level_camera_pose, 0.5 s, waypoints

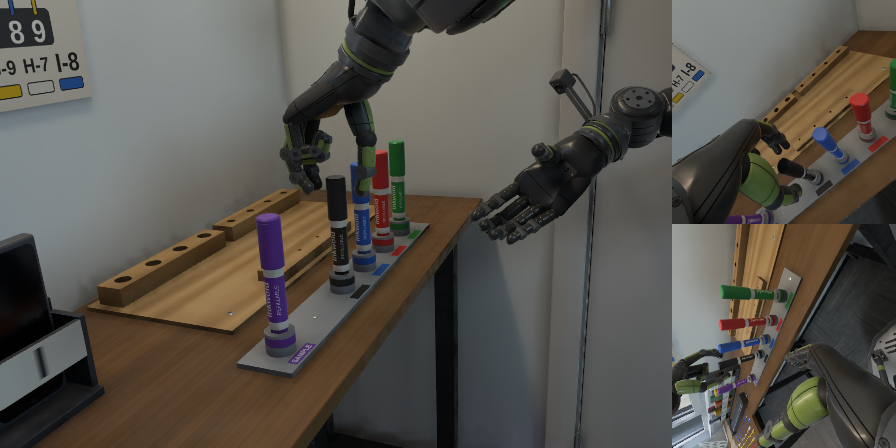R 199 202 743, -67 -8 -74, -49 79 37, 96, tips 15 -12 123, 21 106 124, 4 106 125, -13 107 122, -28 104 102. L -11 169 682, 1 100 0, 85 -1 -53, 51, tips 15 -14 124, 24 -79 125, 7 -80 125, -10 -40 66, -22 -39 60. Camera 1045, -2 30 95, 100 6 0
R550551436433492426451579537096t500500500i500500500m500500500r500500500l500500500 L497542420501600500585499447051t500500500i500500500m500500500r500500500l500500500

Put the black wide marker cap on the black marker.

L497538420501600500585499447080t500515500i500485500m500485500
